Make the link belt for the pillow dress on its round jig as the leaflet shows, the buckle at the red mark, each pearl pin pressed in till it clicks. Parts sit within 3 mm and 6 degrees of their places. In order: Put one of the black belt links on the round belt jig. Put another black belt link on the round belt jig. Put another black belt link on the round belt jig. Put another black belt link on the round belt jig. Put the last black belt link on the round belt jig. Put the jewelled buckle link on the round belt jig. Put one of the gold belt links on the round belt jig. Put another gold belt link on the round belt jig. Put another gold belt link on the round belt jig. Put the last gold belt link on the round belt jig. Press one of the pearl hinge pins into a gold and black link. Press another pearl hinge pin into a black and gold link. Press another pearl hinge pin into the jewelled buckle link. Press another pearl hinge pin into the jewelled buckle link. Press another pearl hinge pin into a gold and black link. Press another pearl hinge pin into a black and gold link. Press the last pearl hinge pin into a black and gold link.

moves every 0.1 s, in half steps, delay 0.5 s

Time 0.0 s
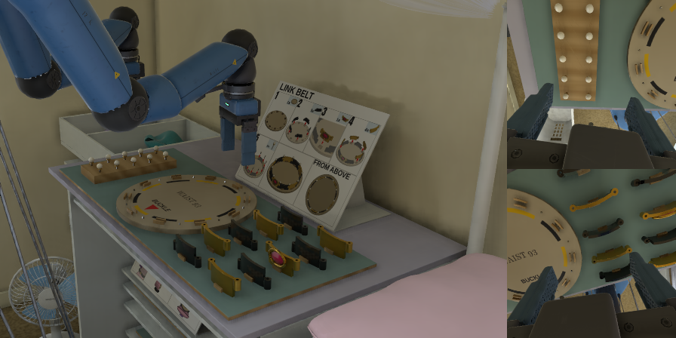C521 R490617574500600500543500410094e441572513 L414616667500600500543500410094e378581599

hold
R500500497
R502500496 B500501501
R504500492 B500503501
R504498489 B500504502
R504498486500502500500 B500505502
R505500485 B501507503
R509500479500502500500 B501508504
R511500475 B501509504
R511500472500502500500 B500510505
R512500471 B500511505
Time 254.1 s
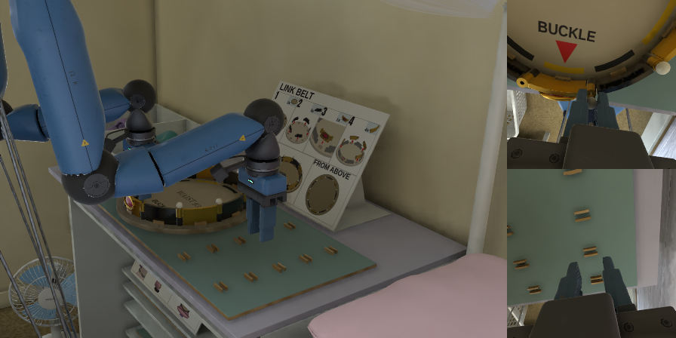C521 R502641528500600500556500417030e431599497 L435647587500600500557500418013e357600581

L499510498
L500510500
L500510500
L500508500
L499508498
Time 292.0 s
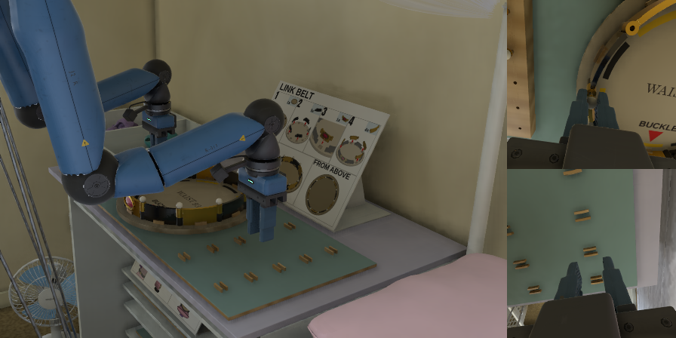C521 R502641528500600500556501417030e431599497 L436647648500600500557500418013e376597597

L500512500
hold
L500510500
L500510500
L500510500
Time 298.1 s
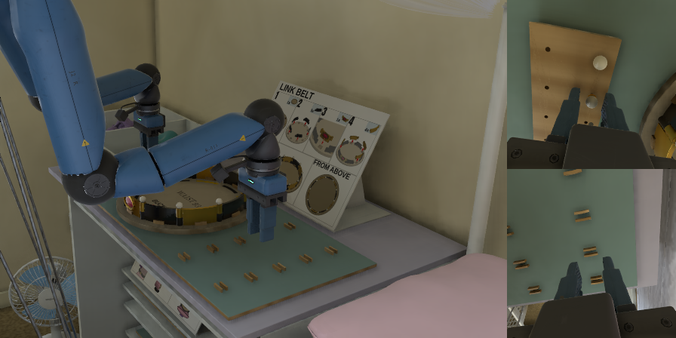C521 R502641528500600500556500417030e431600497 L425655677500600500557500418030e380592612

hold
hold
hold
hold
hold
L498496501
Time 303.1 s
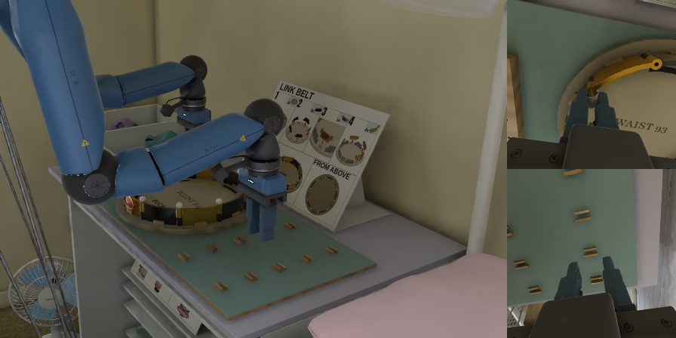C521 R502641528500600500556501417030e431599497 L459645655501600500557500418013e394588608

hold
L500506500
L500510500
L500512500
L500512500
L500512500
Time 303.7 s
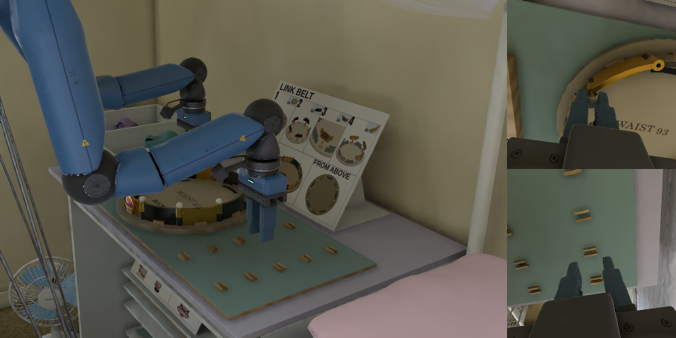C521 R502641528500600500556501417030e431600497 L459646655500600500557500418013e394589608

L500512500
L499510498
L499510498
L500512500
L500512500
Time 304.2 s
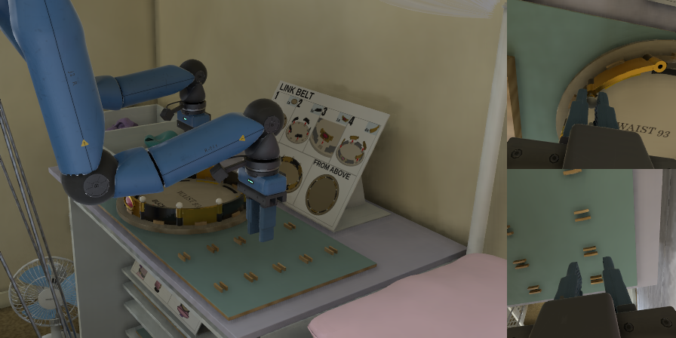C521 R502641527500600500556501417030e431599497 L459647655501600500557500418013e394588608

L500510500
L500510500
L500512500
L499512498
L499514498
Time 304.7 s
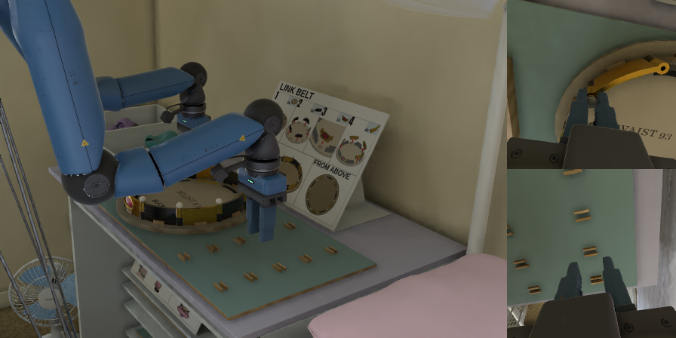C521 R502641527500600500556501417030e431600497 L459649655501600500557500418013e394589608

hold
L500516500
hold
hold
hold
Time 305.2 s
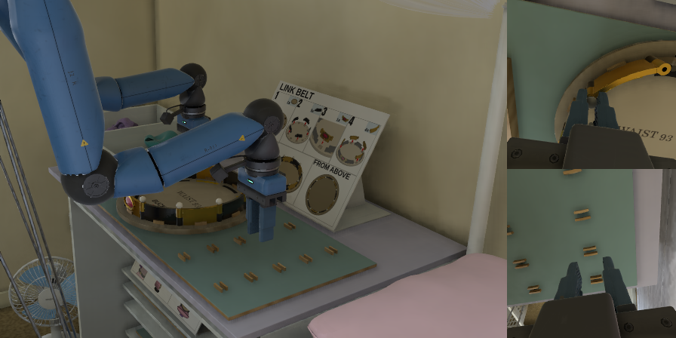C521 R502641527500600501556501417030e431599497 L459650655501600500557500418013e394588608

L499518498
hold
L499516498
hold
hold
L501502502500500500500
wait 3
L500500500
hold
hold
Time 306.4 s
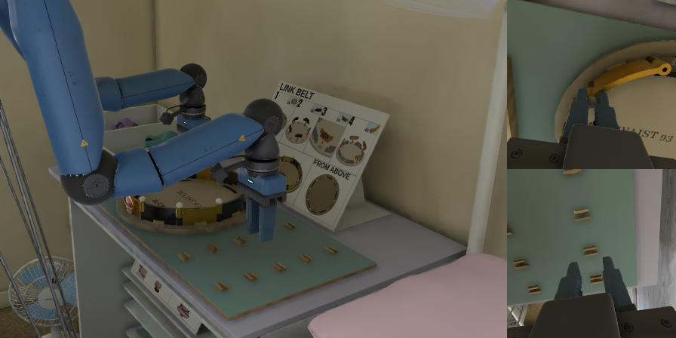C521 R502641527500600500556501417030e431600497 L459650655501600500557500418013e394589607

hold
hold
L500500500500500500517
hold
hold
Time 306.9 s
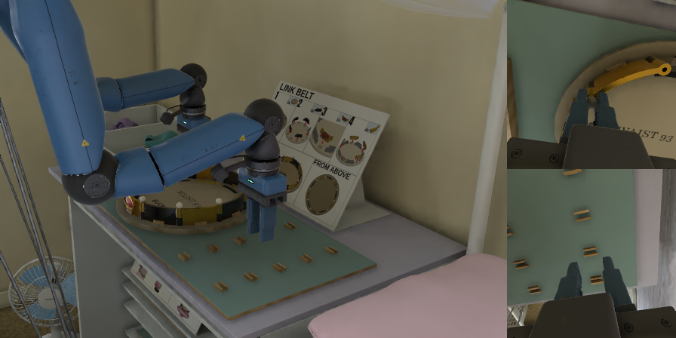C521 R502641528500600500556501417030e431600497 L459650655501600500557500418013e394589607

hold
hold
hold
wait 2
L499494498498500501500
L499488498
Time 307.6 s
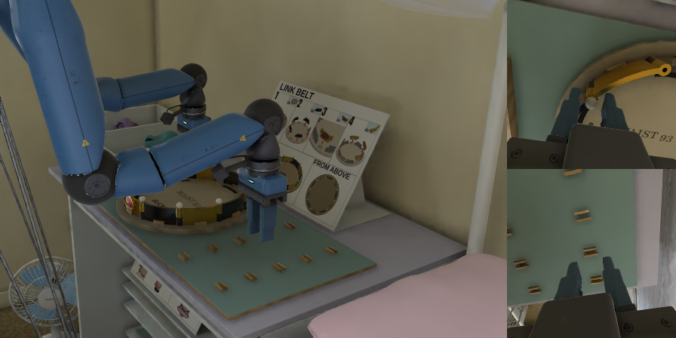C521 R502641528500600500556500417030e431600497 L459650655501600500557500418030e394589607

L499480498
L496474501
L489474512
L479480525
L465490545
L452498564
L445500571
L443500572
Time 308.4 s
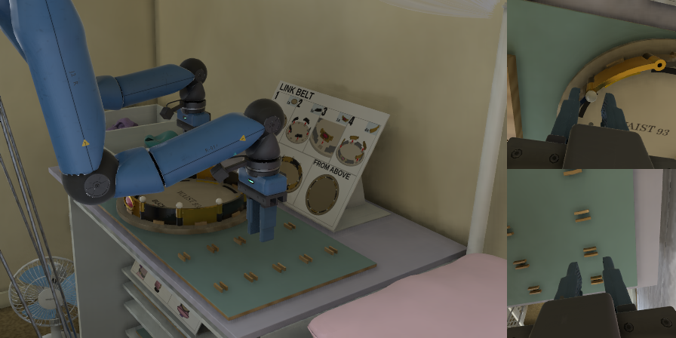C521 R502641528500600500556500417030e431600497 L458646655500600500557500418030e394589608

L446506569
L451512566
L461522549
L473526533
L487528516
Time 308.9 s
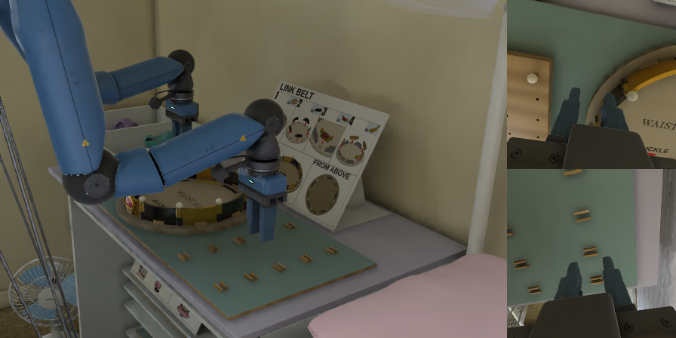C521 R502641528500600500556501417030e431600497 L448643668500600499557499418030e391588613

L497530503
L500526500
L500520500
L500514500
L500510500
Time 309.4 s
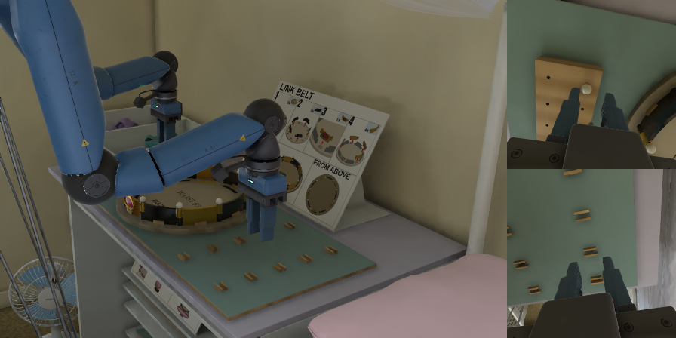C521 R502641528500600500556500417030e431600497 L436648684500600499557499418030e388586620

hold
hold
hold
L500500500500500500494
L500502500
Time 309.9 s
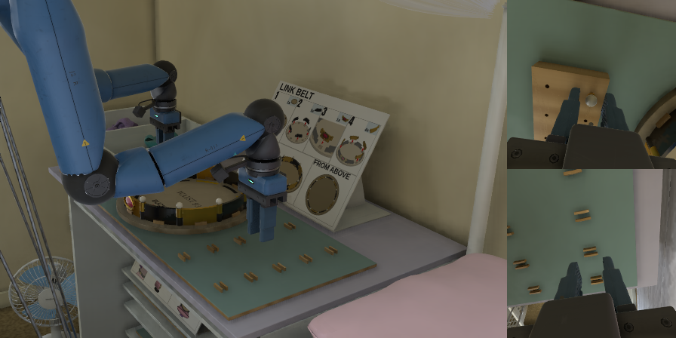C521 R502641528500600500556501417030e431600497 L436654684500600499557499418030e388585621

hold
L500500500500500500504
hold
hold
L500500500500500500476
hold
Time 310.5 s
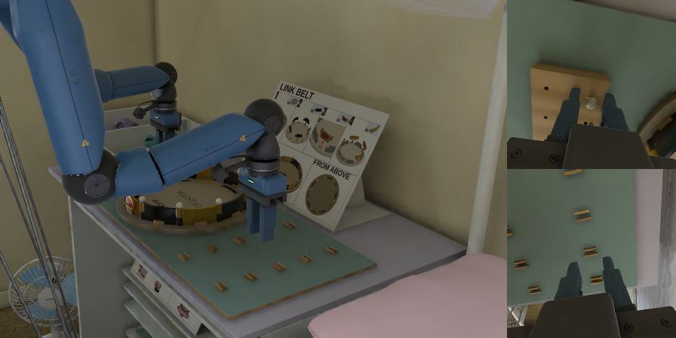C521 R502641528500600500556500417030e431600497 L436655684500600500557500418030e388585621

hold
hold
hold
hold
L499494498
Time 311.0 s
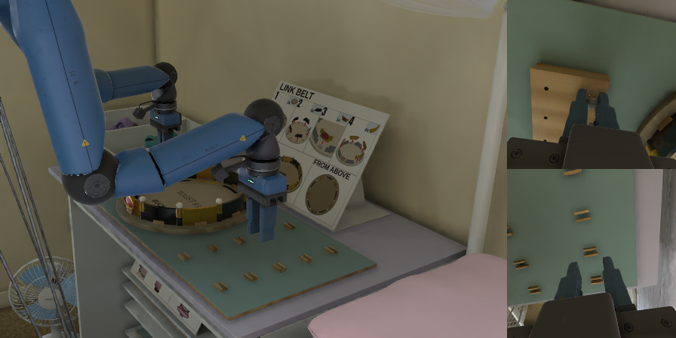C521 R502641528500600500556500417030e431600497 L436655684500600500557500418013e388585621

L499490498
L500486500
L500482500
L500476500
L499470498
L499466498
L502462499
L509454492
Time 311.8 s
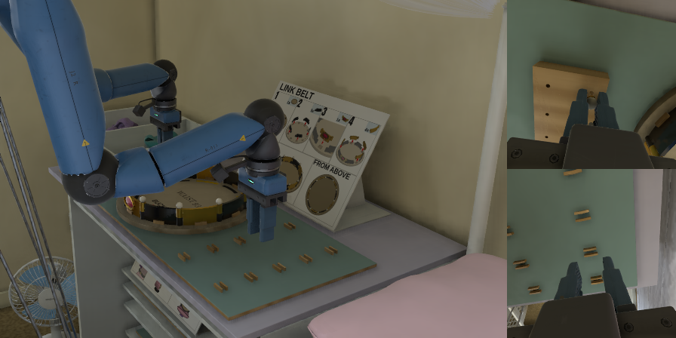C521 R502641528500600500556500417030e431600497 L436653684500600500557500418013e388585621

L520452483
L540462466
L558474454
L570486443
L576496438
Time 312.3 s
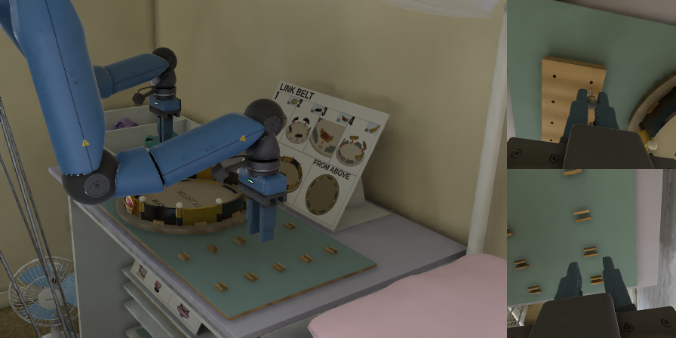C521 R502641528500600500556500417030e431600497 L436644684500600500557500418013e388586620

L578500437
L578498437
L576498435
L575500437
L571502442
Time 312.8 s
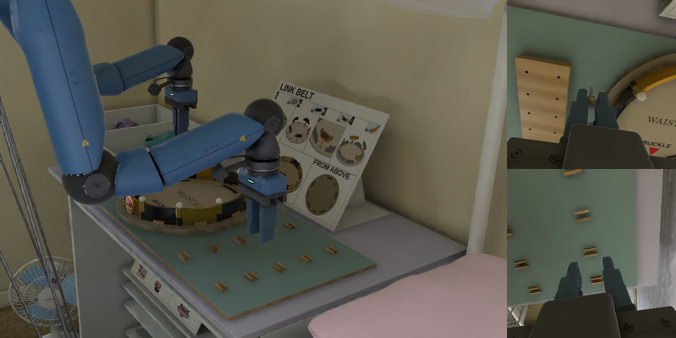C521 R502641528500600500556500417030e431600497 L450636672500600500557500418013e393585617

L563506447
L546510461
L527514477
L511514488
L500512497
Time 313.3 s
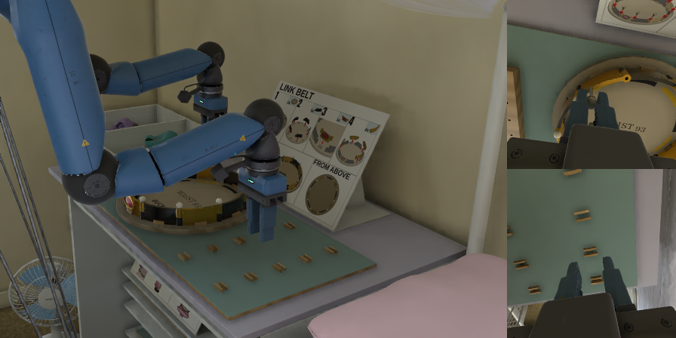C521 R502641528500600500556500417030e431600497 L471636655500600500557500418013e404582612

L498508501
hold
hold
hold
hold
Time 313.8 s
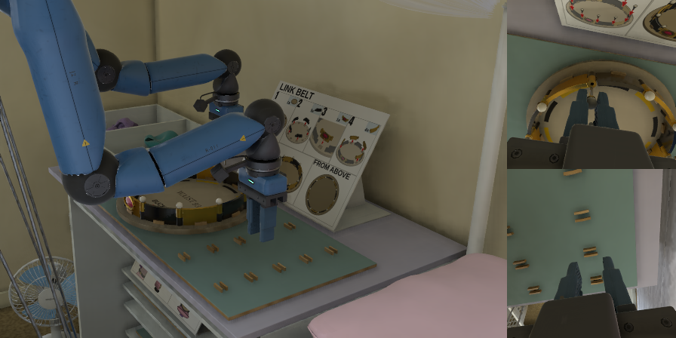C521 R502641528500600500556500417030e431600497 L480640647500600500557500418013e410578609

L502500499
hold
L502502499
L500504500
L500504500
L500504500
L500504500
